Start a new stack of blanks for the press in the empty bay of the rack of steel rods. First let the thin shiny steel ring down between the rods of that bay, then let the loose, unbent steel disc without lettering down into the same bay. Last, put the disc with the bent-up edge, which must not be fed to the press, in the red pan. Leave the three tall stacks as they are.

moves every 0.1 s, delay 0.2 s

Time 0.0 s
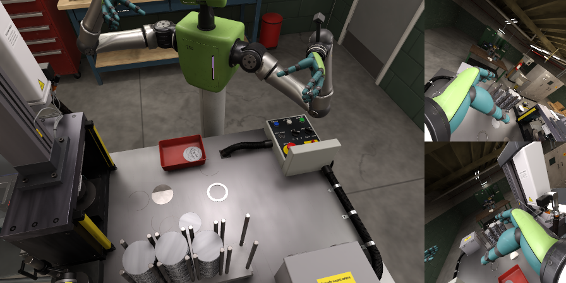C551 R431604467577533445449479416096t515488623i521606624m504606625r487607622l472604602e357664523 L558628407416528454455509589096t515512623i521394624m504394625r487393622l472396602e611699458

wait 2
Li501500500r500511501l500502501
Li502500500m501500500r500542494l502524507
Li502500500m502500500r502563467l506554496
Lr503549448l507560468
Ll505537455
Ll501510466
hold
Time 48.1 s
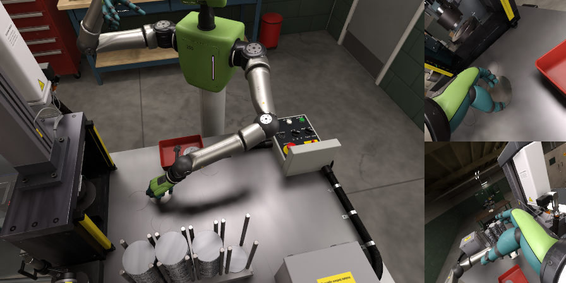C551 R431604467577533445449479416096t515488623i521606624m504606625r487607622l472604602e357664523 L446748382499600500599501517047t515483626i523418626m506423624r490459556l478458551e547681415

Lt500509500i500495500m500494501
Lt500494497i500506499m500503500
Lt500495498i500508499m500504500r500500501
Lt501490497i500509499m500506499r500501502l501501501
L500500500t501489498i500513499m500515499r500500501
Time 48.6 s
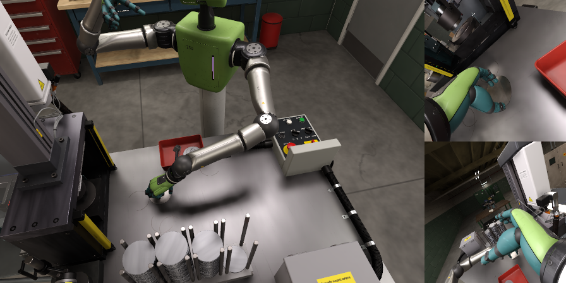C551 R431604467577533445449479416096t515488623i521606624m504606625r487607622l472604602e357664523 L446748383499600500599501517047t515483625i523420626m506422625r490457556l478458551e547681415

Lt501493499i500509499m500513499
Lt500499500i500504500m500507500
Lt499504501i500496501m500493501r500501503l500501502
Lt499510501i500491501m500487501r500502508l501502507
L500500500t500510501i500488501m500487501
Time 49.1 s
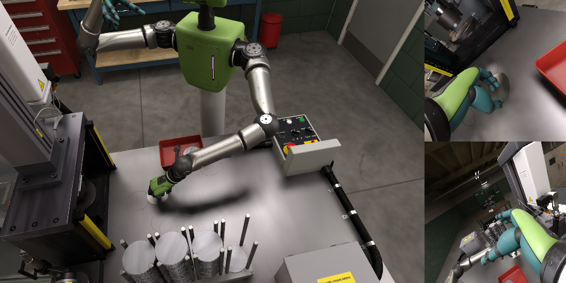C551 R431604467577533445449479416096t515488623i521606624m504606625r487607622l472604602e357664523 L446748383499600500599501517027t515475624i523431625m507435624r490457557l479459552e547681415

Li501490500l500501504
Li501493500r500500502l500500502
Ll500500501
Li500501500
Lt500501500m500498500
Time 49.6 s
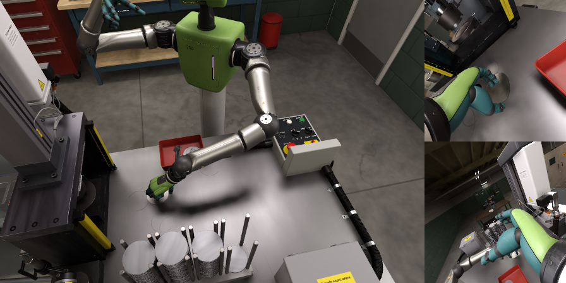C551 R431604467577533445449479416096t515488623i521606624m504606625r487607622l472604602e357664523 L446748383499600500599501517052t515486625i524417626m507421625r490459566l479461560e547681415

Lt500507500i500496500m500491500
Lt500512500i500489500m499484500
Lt500516500i500484500m499478499
Lt500517499i499487500m499475497
Lt500514498i500487498m500483498
Lm501496500
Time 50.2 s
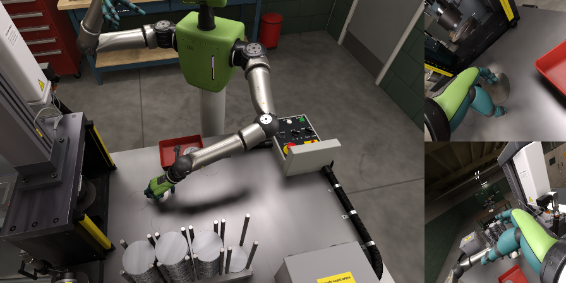C551 R431604467577533445449479416096t515488623i521606624m504606625r487607622l472604602e357664523 L446748383499600500599501517083t515501625i524405626m506401625r490459566l479461560e547681415

Lt500504499i500495499m501503502
hold
Lm500502501
hold
hold
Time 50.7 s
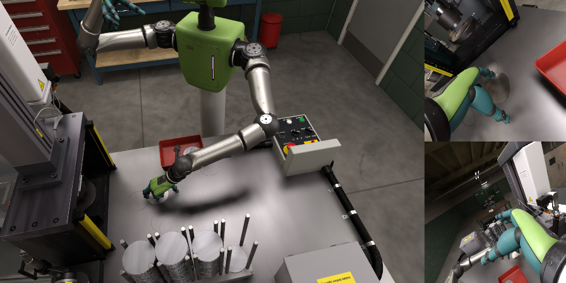C551 R431604467577533445449479416096t515488623i521606624m504606625r487607622l472604602e357664523 L446748383499600500599501517096t515512623i524394624m506393625r490459566l479461560e547681415

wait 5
L500498500
L500495500
L500494500
L500494500
L500494500
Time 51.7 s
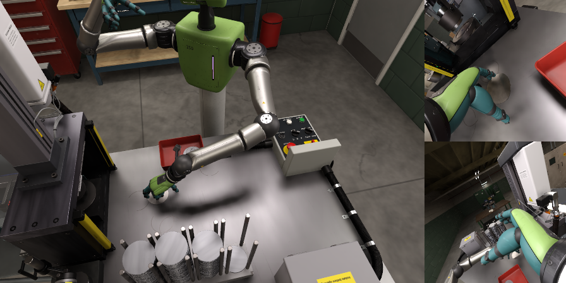C551 R431604467577533445449479416096t515488623i521606624m504606625r487607622l472604602e357664523 L446747383499600500599501517096t515512623i524394624m506393625r490459566l479461560e548681415

L500494500
L500496500
hold
hold
hold
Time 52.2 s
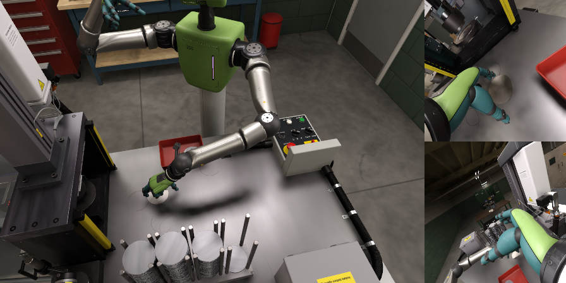C551 R431604467577533445449479416096t515488623i521606624m504606625r487607622l472604602e357664523 L446744383499600500599501517096t515512623i524394624m506393625r490459566l479461560e548680415

L498500500
L496501500
L495502500
L495502500
L495501499
L495501499
L495502500
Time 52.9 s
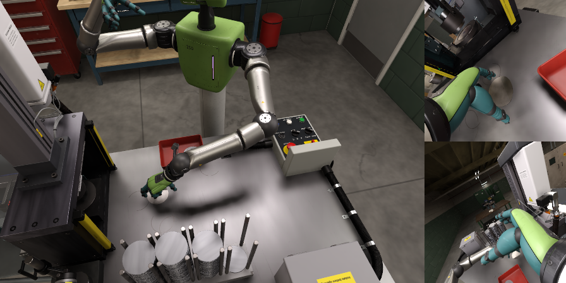C551 R431604467577533445449479416096t515488623i521606624m504606625r487607622l472604602e357664523 L443745383499600500599501517096t515512623i524394624m506393625r490459566l479461560e545680414

L495502500
L495502500
L496502500
L497504500
L499505500
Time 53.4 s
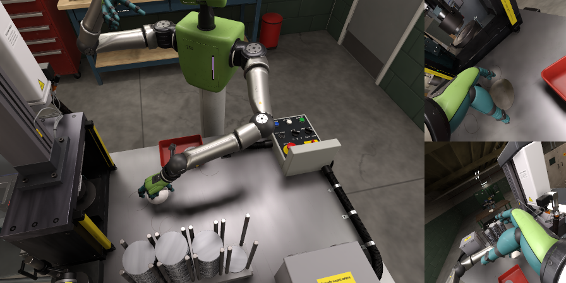C551 R431604467577533445449479416096t515488623i521606624m504606625r487607622l472604602e357664523 L441746382499600500599501517096t515512623i524394624m506393625r490459566l479461560e543681415

L500505500
L500505500
L500505500
L500505500
L500505500
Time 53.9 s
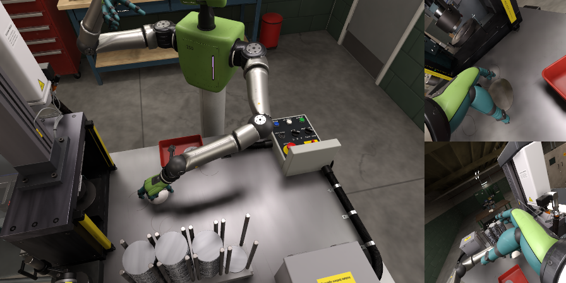C551 R431604467577533445449479416096t515488623i521606624m504606625r487607622l472604602e357664523 L440749382499600500599501517096t515512623i524394624m506393625r490459566l479461560e542683415

L500500500
hold
hold
hold
hold
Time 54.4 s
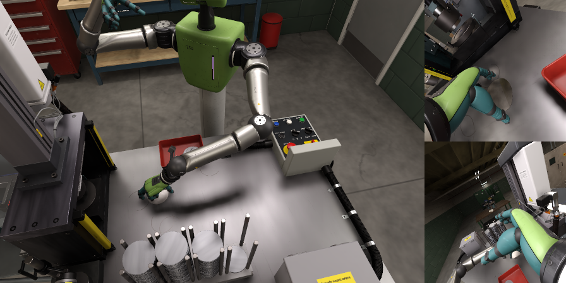C551 R431604467577533445449479416096t515488623i521606624m504606625r487607622l472604602e357664523 L440749382499600500599501517096t515512623i524394624m506393625r490459566l479461560e542683415

hold
Lt500497501i500503501m500504500
L500500501t500491501i500509501m500509500
L500500502t500488501i500511501m500512500
Lt500488500i500512500m500512500
Lt500488500i500511500m500512500
Lt500501500i500511500m500512500
Lt500497500i500499500m500504500
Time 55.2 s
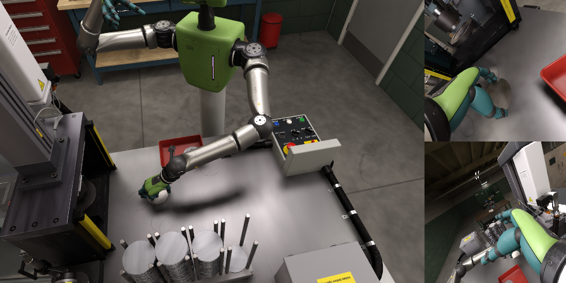C551 R431604467577533445449479416096t515488623i521606624m504606625r487607622l472604602e357664523 L440749383499600500599501517074t515498624i524410626m506408625r490459566l479461560e542683415

Lt500488500i499500500r500500499l500500499
Lt501478499i500503500m500505499r500500497l500500497
L500501500t501475498i500509500m500508499l501500497
Lr500500497
Lr500500497l501499497
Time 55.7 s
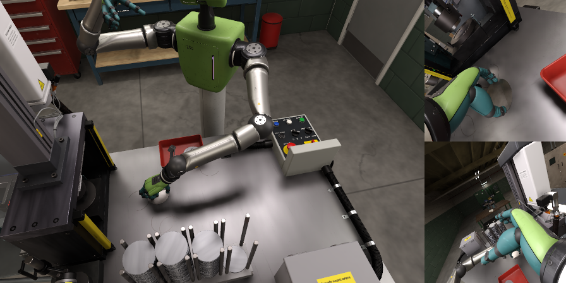C551 R431604467577533445449479416096t515488623i521606624m504606625r487607622l472604602e357664523 L440749383499600500599501517068t515494624i524413626m506409625r490459563l479461557e542683415

L499500500
Lr500500497l500500498
Li499508500l500500498
Lr500499497l500500498
hold
hold
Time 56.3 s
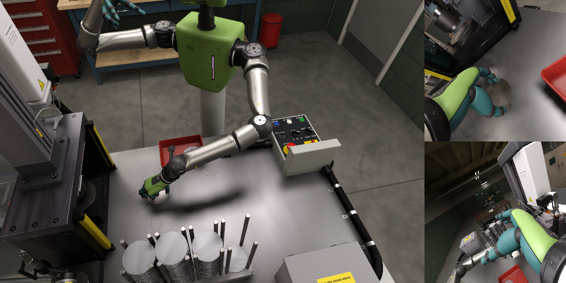C551 R431604467577533445449479416096t515488623i521606624m504606625r487607622l472604602e357664523 L440749383499600500599501517068t514493624i524413626m506409625r490459559l479460553e542683415

L500498500r499499498l500499499
L500495501
L501488502
L502482504r500499499l500499499
L504474508
L506470513
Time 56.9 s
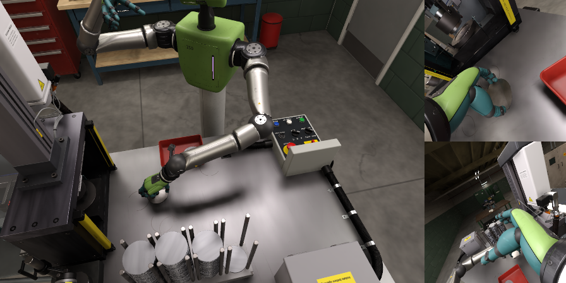C551 R431604467577533445449479416096t515488623i521606624m504606625r487607622l472604602e357664523 L440745383499600500599501517068t514493624i524413626m506409625r490458556l478459551e543680414

L508471519
L511478526e519483500
L514487535e522486501
L517494542e524491502
L519498545e524495503
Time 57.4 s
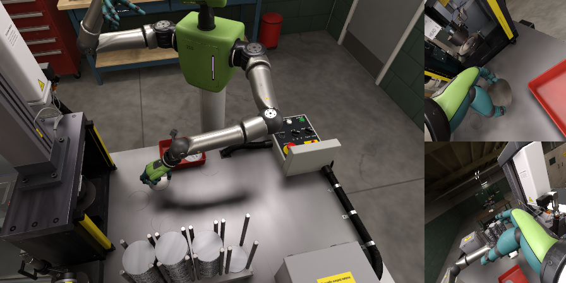C551 R431604467577533445449479416096t515488623i521606624m504606625r487607622l472604602e357664523 L445732394499600499599501517068t514493624i524413626m506409625r490457556l478459551e553672414

L519499546e522497504
L519500546e519499504
L518501545e517500504
L517505540
L514510532
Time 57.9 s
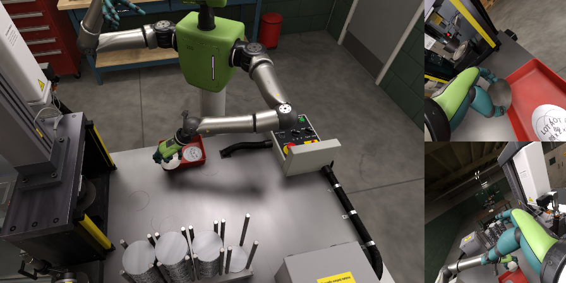C551 R431604467577533445449479416096t515488623i521606624m504606625r487607622l472604602e357664523 L455731418499600499598501517068t514493624i524413626m506409625r490457556l478459551e565671416

L509517521
L505522512
L502524505
L500524501501500500500
L499519500
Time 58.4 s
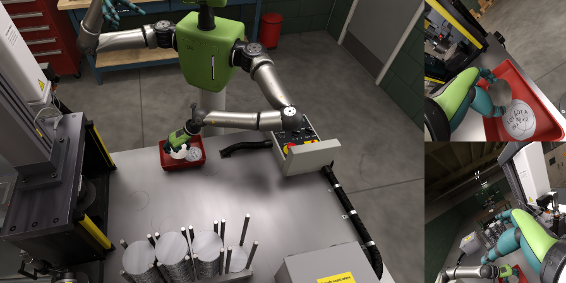C551 R431604467577533445449479416096t515488623i521606624m504606625r487607622l472604602e357664523 L460739431499600500599501517068t514493624i524413626m506409625r490457556l478459551e568677418

L500513500
L500508500
L500504500
hold
hold
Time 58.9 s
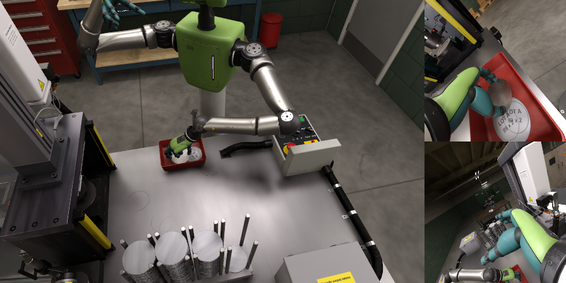C551 R431604467577533445449479416096t515488623i521606624m504606625r487607622l472604602e357664523 L460747431499600500599501517068t514493624i524413626m506409625r490457556l478459551e567681418

Lt502481499i499507500m500509499r500500501l500500501
Lt501492501i500500501m500504500r500501504l501502502
Lt501505501i500494500m500497500r500502509l501502505
Lt501510500i500491499m500495500r500501506l501502507
Lt501511499i500491499m500494500r500500502
Lt501510499m500497500r500500502l500500503
Lt500506499i500499500l500500502
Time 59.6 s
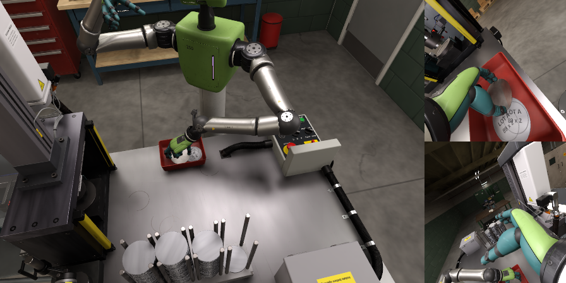C551 R431604467577533445449479416096t515488623i521606624m504606625r487607622l472604602e357664523 L460747432499600500599501517078t515498625i524406625m506405625r490459563l479461557e567681418

Lt500501500i500501500
Lt500498500r500501501
Lr500501501
Lt500498500
L500499500
L500492500e499492499
L500483500
L499473500
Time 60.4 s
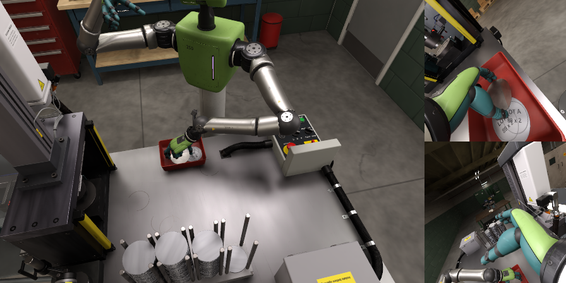C551 R431604467577533445449479416096t515488623i521606624m504606625r487607622l472604602e357664523 L460747432499600500599501517084t515503624i523404625m506403625r490460566l479461560e567680418

L499465500500500501500
L496461499499500503500t500505500i500495500m500495500
L492460498499500507500t500509499i500493500m500490500
L487459498498500511500t500508499i500495500e505487501
L484457497498500513500i500496499
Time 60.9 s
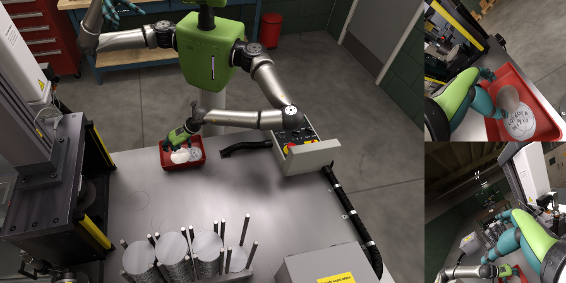C551 R431604467577533445449479416096t515488623i521606624m504606625r487607622l472604602e357664523 L459730431495600499598505517091t515506624i524400625m506400626r490460566l479461560e569672418

L485461498498500513500
L489473498499500510500
L494485499499500506500
L497494499
hold
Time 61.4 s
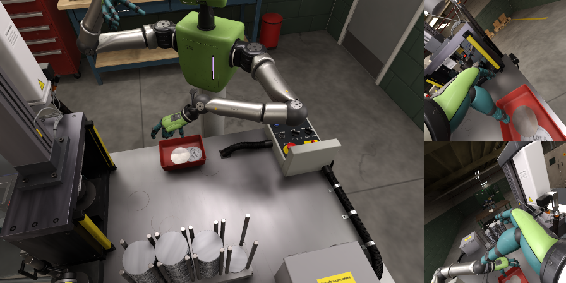C551 R431604467577533445449479416096t515488623i521606624m504606625r487607622l472604602e357664523 L451710430475597496595526517096t515512623i524395625m506394625r490460566l479461560e571669418

hold
hold
hold
hold
hold
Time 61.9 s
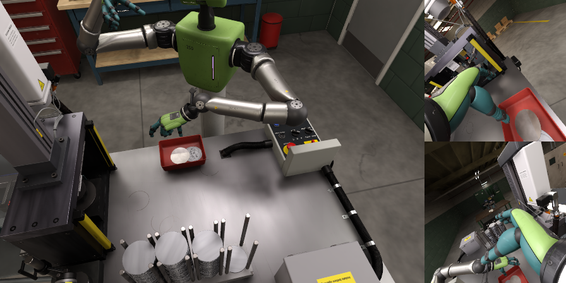C551 R431604467577533445449479416096t515488623i521606624m504606625r487607622l472604602e357664523 L450710430474596496595526517096t515512623i524395625m506394625r490460566l479461560e570669418

hold
hold
hold
hold
hold
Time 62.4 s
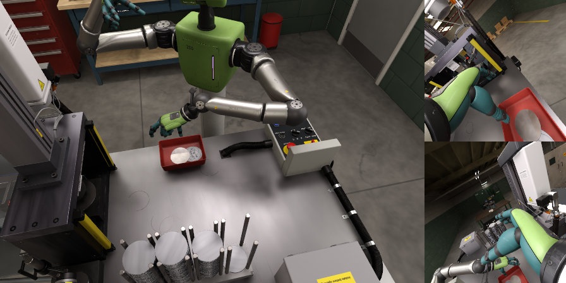C551 R431604467577533445449479416096t515488623i521606624m504606625r487607622l472604602e357664523 L451710430474596496595526517096t515512623i524395625m506394625r490460566l479461560e570669418

done
